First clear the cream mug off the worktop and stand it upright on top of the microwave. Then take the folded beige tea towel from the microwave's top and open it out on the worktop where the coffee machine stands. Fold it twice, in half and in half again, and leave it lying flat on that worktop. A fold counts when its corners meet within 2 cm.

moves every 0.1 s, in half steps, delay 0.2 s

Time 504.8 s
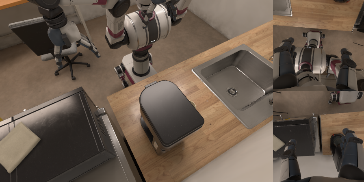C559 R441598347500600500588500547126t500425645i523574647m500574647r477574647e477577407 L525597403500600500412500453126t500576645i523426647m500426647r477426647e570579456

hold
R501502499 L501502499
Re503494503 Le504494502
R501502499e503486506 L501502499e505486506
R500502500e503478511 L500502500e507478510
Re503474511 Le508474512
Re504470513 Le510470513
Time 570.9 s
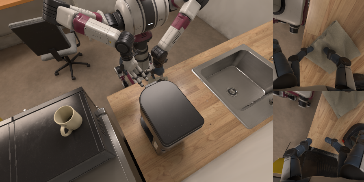C559 R486660371500600500581500442036t500472645i523603629m500526647r477602629e414579397 L528698391501600499568499427026t500522645i523397629m500479647r477397629e573591435

Lt500495500m500505500
Lm500505500
Lt500495500m500505500
Lt500495500m500505500
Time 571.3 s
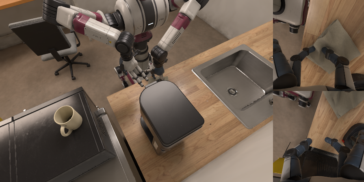C559 R486660371500600500581500442036t500472645i523603629m500526647r477602629e414579397 L528698391501600499568498427015t500517645i523397629m500484647r477397629e572590435

Lt500495500m500505500
Lt500495500m500505500
Lt500495500m500505500
Lt500495500m500506500
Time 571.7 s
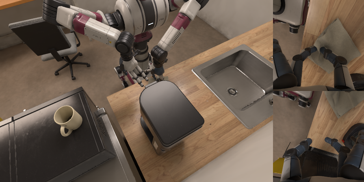C559 R486660371500600500581500442036t500472645i523603629m500526647r477602629e414579397 L528698391501600499568498427007t500513645i523397629m500489647r477397629e572590435

Lt500495500m500506500
Lt500494499m500507499
Lt500493499m500503499
Lt500494497i500501501m500510496r500501501
Lt500488494i500504504m500519491r500504504
Lt500482491i500506505m500528485r500506505
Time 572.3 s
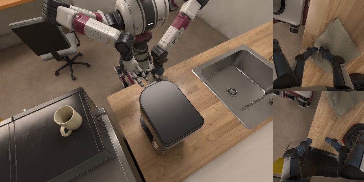C559 R486660371500600500581500442036t500472645i523603629m500526647r477602629e414579397 L528698391501600499568498427000t500510646i523397629m500492648r477397629e573590435

Lt500481490i500506505m500529484r500506505
L503498500i500508506r500508506
L517480500i500506504r500506504
L531462501
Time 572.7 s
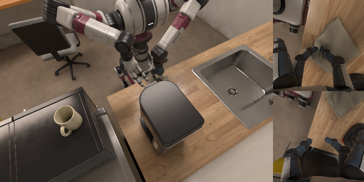C559 R486660371500600500581500442036t500472645i523603629m500526647r477602629e414579397 L528698391501600499568498427000t500510646i523405636m500492648r477405636e573590435

L538452502i500501500r500501500
L535454502
L523470501
hold
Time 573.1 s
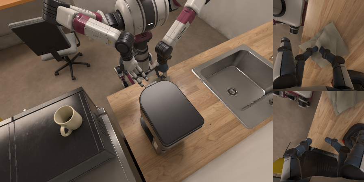C559 R486660371500600500581500442036t500472645i523603629m500526647r477602629e414579397 L534691391501600499568498427000t500510646i523414642m500492648r477414642e578586439

hold
hold
hold
L517486500500514500500
L535472500500528500500
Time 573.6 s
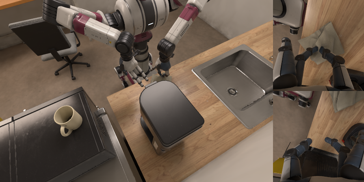C559 R486660371500600500581500442036t500472645i523603629m500526647r477602629e414579397 L537687391501600499568498427000t500510646i523416643m500492648r477416643e581585441

L545466498500534500500
L545468498500534500500
L542468498501534499500
L538470500501532499500
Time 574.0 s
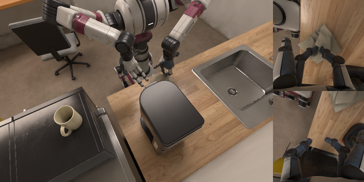C559 R486660371500600500581500442036t500472645i523603629m500526647r477602629e414579397 L542683391501600499558498418000t500510646i523416643m500492648r477416643e587584444

L524480499500520500500
hold
hold
hold
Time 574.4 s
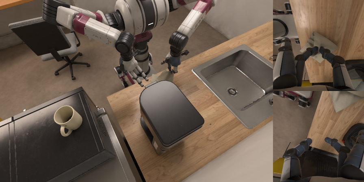C559 R486660371500600500581500442036t500472645i523603629m500526647r477602629e414579397 L550676391500600499536499407000t500510646i523416643m500492648r477416643e595584448

hold
hold
hold
hold
hold
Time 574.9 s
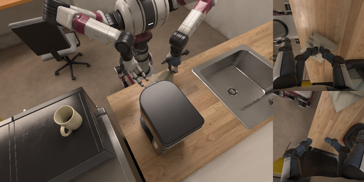C559 R486660371500600500581500442036t500472645i523603629m500526647r477602629e414579397 L550676391500600499536499407000t500510646i523416643m500492648r477416643e595584448

R504500504t500499500m500501500 L504502499
R526502519500492500500t500498500m500502500 L521506499500498500500
R554502537500486500500 L540512498500496500500
R568502546500484500500 L550516500500494500500
R569502547500482500500m500501500e561480489 L550516500500492500500
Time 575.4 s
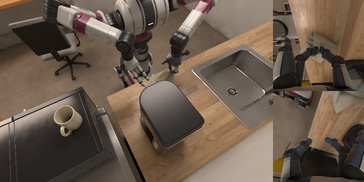C559 R488660373500600500583500444037t500472645i523603629m500526647r477602629e416578396 L552677391501600499536498407000t500510646i523416643m500492648r477416643e596584448

R567502547501482499500 L548514498500494500500
R565502546501484499500 L548514498500494500500
R568502546501484499500 L551516499501494499500
R568502546501482499500 L551516499501494499500
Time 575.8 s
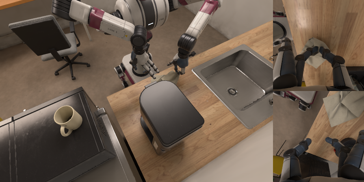C559 R502661383499600500589501455039t500471645i523603629m500528647r477602629e430573394 L563680390500600499541499409000t500510646i523416643m500492648r477416643e602587451

R568502546501482499500e567492495 L548516498500494500500
R562502543501484499500e562496496 L545514498500492500500
R540502528e538498500 L527508499
L508502500
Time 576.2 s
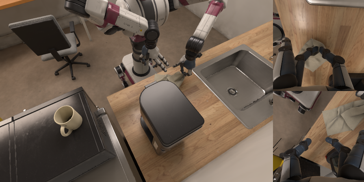C559 R517661393499600500594501467040t500470645i523603629m500528647r477602629e446569394 L573684390500600500545499411000t500510646i523416643m500492648r477416643e607589453

hold
R497500500
R500500500500498500500
R500500500
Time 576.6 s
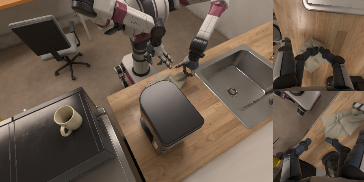C559 R522661396500600501595500470040t500470645i523603629m500528647r477602629e451569394 L577684390501600500547499412000t500510646i523416643m500492648r477416643e609590453

L500500500
R500502500500504500500t500504500m500496500 L503500500501502501500
R510514502500514500500t500505500m500495500 L513500499501514501500
R520528501500526500500m500495500 L524500496500528500500
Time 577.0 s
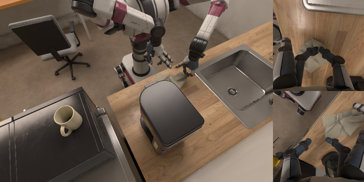C559 R522662396500600501596500471040t500470645i523603629m500528647r477602629e450569394 L577685390501600500547499412000t500510646i523416643m500492648r477416643e608590453

R523534501500532500500t500505500m500496500 L528502495500534500500
R524534502499534499500t500503499i500499501m500494498r500499501 L528500495500534500500
R523534503499534499500t500502500m500498500r500501500 L527500496500534500500
R523534503500534500500t500504499i500498501m500493498r500499501e541504503 L527500496500532500500
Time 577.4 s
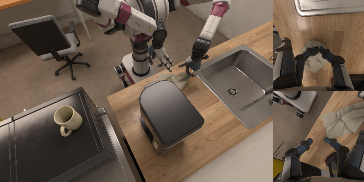C559 R525665396500600501591501459031t500475645i523603629m500523647r477602629e457568395 L580685389500600500534500406000t500510646i523416643m500492648r477416643e612593454

R523534501500534500500t500501501i500501500m500501501r500500499 L517500498500520500500
R523534501499532499500t500503500i500499501m500495499r500499501
R521534502499532499500t500499501i500501499m500503501r500503497
R523534503499534499500r500503497
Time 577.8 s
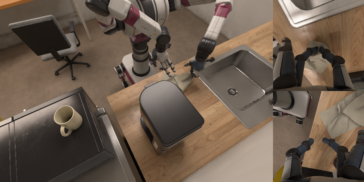C559 R530673397500600500577501437023t500478644i523601630m500518646r477602630e466569396 L586685389500600500511500401000t500510646i523416643m500492648r477416643e615595456

R524534502501534499500
R521532502501530499500t500499500r500503497
R511520500499518499500i500501500 L500500500
R504506502499506499500
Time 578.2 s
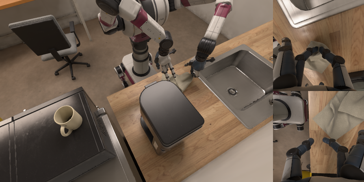C559 R535681397500600500557500418024t500478645i523602629m500520646r477600632e476570398 L586685389500600500510500401000t500510646i523416643m500492648r477416643e615595456

hold
R500500500500500500500
hold
hold
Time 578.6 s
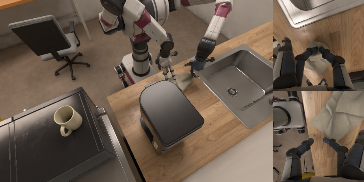C559 R537684398500600500550500413025t500477645i523603629m500520646r477600631e479570399 L586684389500600500510500401000t500510646i523416643m500492648r477416643e615595456

R517520509500508500500t500499500m500502500
R532540516501518501500e550524500
R536548518504522502500e555530500
R531544515503520500500e549526506
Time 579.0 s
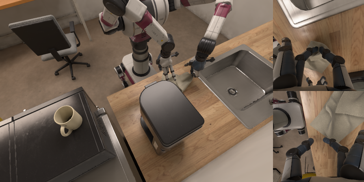C559 R539687399500600500546500411026t500477645i523603629m500521646r477600631e482571400 L586684389500600500510500401000t500510646i523416643m500492648r477416643e615595456

R518536510e537522504
R508530506
R503526500
R500524500
